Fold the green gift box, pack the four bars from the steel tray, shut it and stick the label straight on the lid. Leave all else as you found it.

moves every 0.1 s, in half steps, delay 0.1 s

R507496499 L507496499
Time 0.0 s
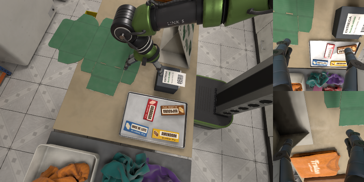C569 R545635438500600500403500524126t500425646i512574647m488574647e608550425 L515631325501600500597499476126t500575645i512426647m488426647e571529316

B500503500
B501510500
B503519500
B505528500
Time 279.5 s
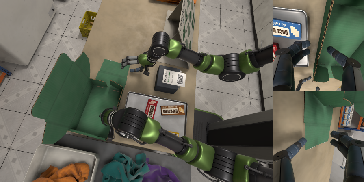C569 R498666346422562497438421497059t500461645i512537646m488537646e615634331 L484664279497599517402494517041t500530646i512472646m488472646e582629234

hold
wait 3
R503498500 L502500499
R504498499
hold
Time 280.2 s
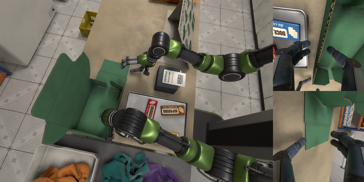C569 R498667346422562497438421497059t500461645i512537646m488537646e615634331 L484665279497599517402494517041t500530646i512472646m488472646e582629234

R504498499
hold
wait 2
Lt500495500i500504501m500504501
L500496500
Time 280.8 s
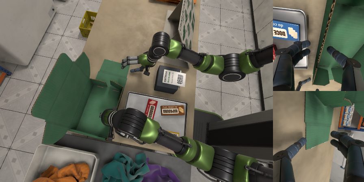C569 R499666346422562497438421497059t500461645i512537646m488537646e615634331 L484665279497599517402494517040t500529646i512472646m488472646e582629234

Lt500494500i500505500m500505500
Lt500494500i500506500m500506500
Lt500494500i500506500m500506500
Lt500494500i500505500m500506500
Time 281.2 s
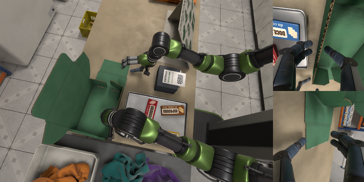C569 R499667346422562497438421497059t500461645i512537646m488537646e615634331 L484665279497599517402494517027t500522646i512478647m488478647e582629234

Lt500494500i500506500m500506500
Lt500494500i500506500m500506500
L500490500t500494500i500506500m500506500
L497482503t500494500i500506500m500506500
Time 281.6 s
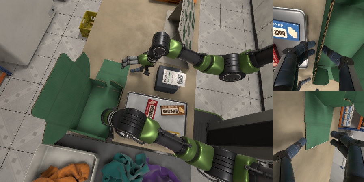C569 R499666346422562497438421497059t500461645i512537646m488537646e615634331 L484665279497599517402494517012t500515646i512485647m488485647e582629234

L495474504t500494500i500506500m500506500
L494472505t500494500i500506500m500506500
L494472505t500495499i500506499m500501499
L494472505t500495497i500504498m500505497
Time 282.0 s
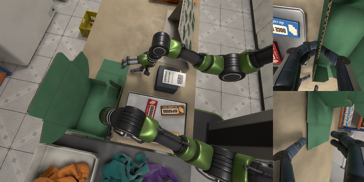C569 R499667346422562497438421497059t500461645i512537646m488537646e615634331 L483661280497599517402494517001t500509646i512491647m488490648e580628235

L495476504t500486492i500510495m500513494
L498482504t500478487i500517491m500519491
Lt500477486i500518490m500520490
Lm500519491
